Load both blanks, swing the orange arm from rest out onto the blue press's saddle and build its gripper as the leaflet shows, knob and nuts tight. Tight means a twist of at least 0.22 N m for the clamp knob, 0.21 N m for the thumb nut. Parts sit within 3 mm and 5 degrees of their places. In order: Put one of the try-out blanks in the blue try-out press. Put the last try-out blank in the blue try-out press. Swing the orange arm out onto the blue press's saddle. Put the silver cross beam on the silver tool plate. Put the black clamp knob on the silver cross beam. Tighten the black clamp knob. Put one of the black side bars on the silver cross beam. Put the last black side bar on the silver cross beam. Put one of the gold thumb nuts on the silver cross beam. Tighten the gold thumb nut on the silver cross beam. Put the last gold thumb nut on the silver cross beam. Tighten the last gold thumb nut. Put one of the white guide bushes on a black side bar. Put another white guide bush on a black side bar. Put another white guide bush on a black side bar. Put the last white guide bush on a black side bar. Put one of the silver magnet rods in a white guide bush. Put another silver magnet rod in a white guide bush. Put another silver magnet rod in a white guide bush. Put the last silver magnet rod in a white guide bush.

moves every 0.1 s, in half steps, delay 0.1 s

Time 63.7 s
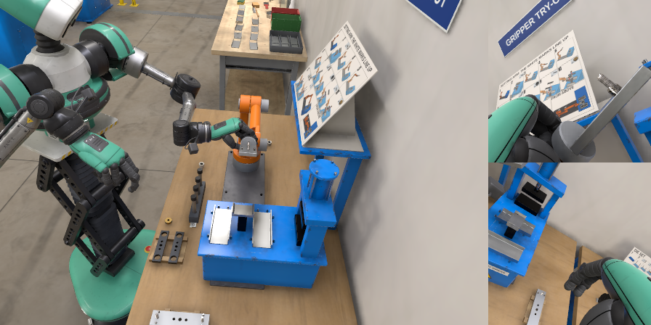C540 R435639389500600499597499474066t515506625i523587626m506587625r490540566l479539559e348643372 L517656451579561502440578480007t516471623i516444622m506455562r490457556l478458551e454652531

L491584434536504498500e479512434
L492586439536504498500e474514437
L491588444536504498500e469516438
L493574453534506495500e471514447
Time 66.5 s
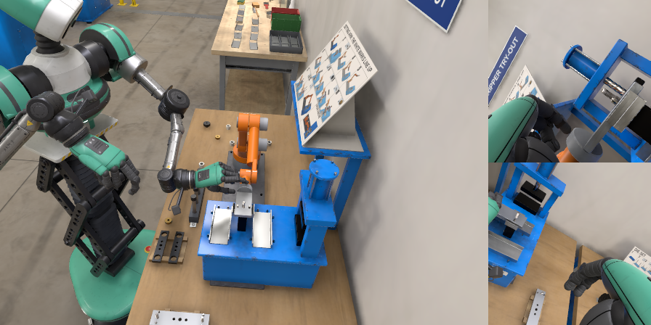C540 R435639387500600500597500474066t515506625i523587626m506587625r490540566l479539559e348643372 L506681435583552520444580521036t515488624i515418625m506456579r490459564l478461558e446659513

L468466568504516529500m500500495r500501501e537482597
L478472571504516532500e528482599
L481474569504516532500l501500501e520482595
L480472567505516534500e513478592
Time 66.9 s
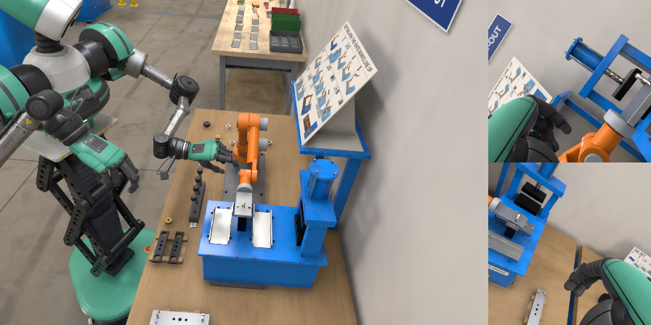C540 R435639388500600500597499474066t515506625i523587626m506587625r490540566l479539559e348643372 L498673449572569512431567528036t515488624i515419625m506456574r490460566l478461559e453655533

L477470567505516534500e506476590
L475470568502516533500e501472586
L477472569502516533500
L479470570504516532500
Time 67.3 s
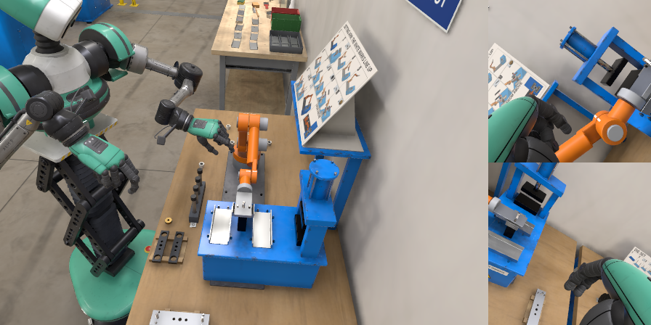C540 R435639388500600500597500474066t515506625i523587626m506587625r490540566l479539559e348643372 L493667462555583505422549539036t515488624i515419625m506456574r490460566l479461560e455650553

L480470567504516532500
L479472565502516533500
L479472565503516535500
L480470567503516535500
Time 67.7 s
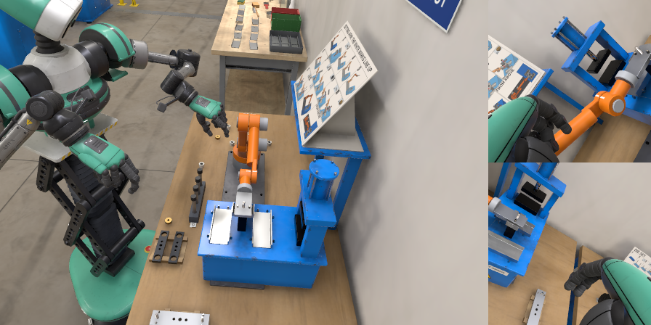C540 R435639388500600500597500474066t515506625i523587626m506587625r490540566l479539559e348643372 L488660477535594501418530549036t515488624i515419625m506456574r490460566l479461560e451642571

L480470567502516533500
L480472567502516533500
L481472561502516530500
L486476548502514526500
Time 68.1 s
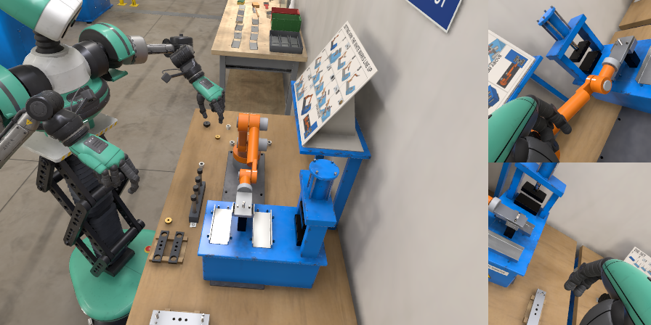C540 R435639388500600500597500474066t515506625i523587626m506587625r490540566l479539559e348643372 L483655489515599499420513558036t515488624i515419625m506456574r490460566l479461560e444633586

L490484534500510520500
L495494521
hold
L500500500501500502500
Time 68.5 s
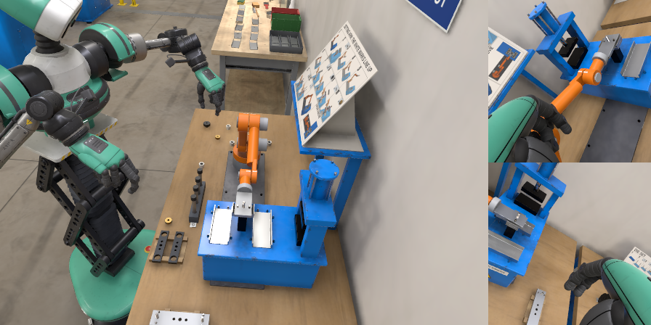C540 R435639388500600500597500474066t515506625i523587626m506587625r490540566l479539559e348643372 L480651497502600499423502564036t515488624i515419625m506456574r490460566l479461560e439628592

hold
hold
hold
B503495505
